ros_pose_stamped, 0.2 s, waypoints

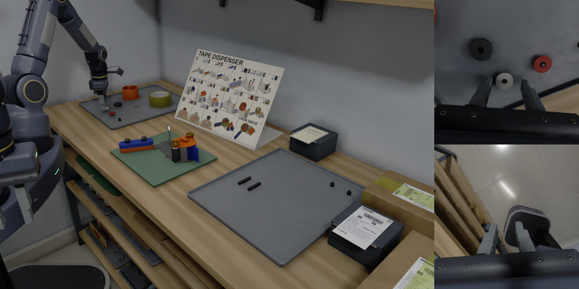R 336 -399 231, 0 0 -100, -94 -34 0, 30. L 175 583 31, 0 0 -100, 15 -99 0, 49. Base. Camera 664 -846 607, 0 88 -47, 100 0 0
right_pose: {position: {x: 0.3356, y: -0.3988, z: 0.2308}, orientation: {x: -0.819, y: 0.574, z: -0.001, w: 0.001}}
right_gripper: {position: 0.0298}
left_pose: {position: {x: 0.1753, y: 0.5831, z: 0.0307}, orientation: {x: 0.997, y: 0.074, z: -0.002, w: 0.002}}
left_gripper: {position: 0.0490}
base: {forward: 0.0000, left: 0.0000, turn_left: 0.000}

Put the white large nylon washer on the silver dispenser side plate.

right_pose: {position: {x: 0.3356, y: -0.3989, z: 0.2308}, orientation: {x: -0.819, y: 0.574, z: -0.001, w: 0.001}}
left_pose: {position: {x: 0.1756, y: 0.5835, z: 0.0276}, orientation: {x: 0.997, y: 0.074, z: -0.002, w: -0.002}}
left_gripper: {position: 0.0470}
base: {forward: 0.0000, left: 0.0001, turn_left: 0.000}
